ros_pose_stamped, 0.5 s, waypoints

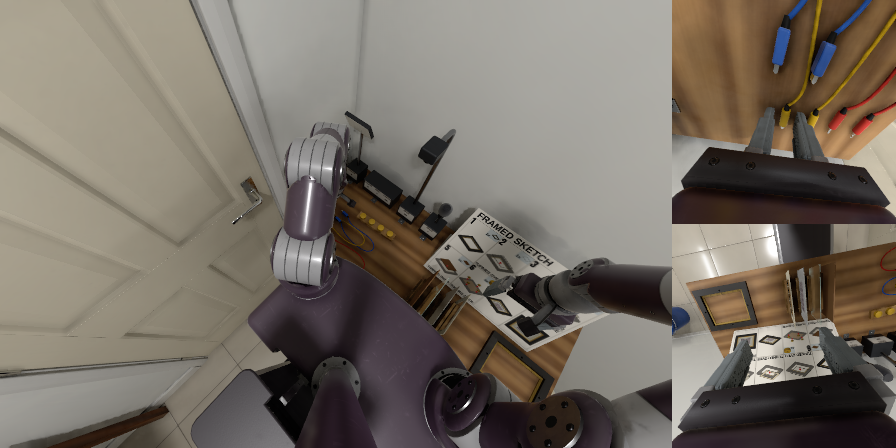R 321 -199 333, 0 0 -100, 0 100 0, 94. L 368 435 22, 0 21 -98, -100 1 0, 28. Base. Camera -12 43 928, 33 30 -90, 67 -74 0
right_pose: {position: {x: 0.3206, y: -0.1994, z: 0.3330}, orientation: {x: 0.000, y: -1.000, z: 0.001, w: 0.001}}
right_gripper: {position: 0.0940}
left_pose: {position: {x: 0.3678, y: 0.4346, z: 0.0221}, orientation: {x: -0.701, y: 0.705, z: 0.074, w: 0.076}}
left_gripper: {position: 0.0283}
base: {forward: 0.0000, left: 0.0000, turn_left: 0.000}

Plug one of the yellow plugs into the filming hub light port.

right_pose: {position: {x: 0.3206, y: -0.1994, z: 0.3330}, orientation: {x: 0.000, y: -1.000, z: 0.000, w: 0.001}}
left_pose: {position: {x: 0.3677, y: 0.4353, z: 0.0139}, orientation: {x: -0.701, y: 0.705, z: 0.074, w: 0.076}}
base: {forward: 0.0000, left: 0.0001, turn_left: 0.000}
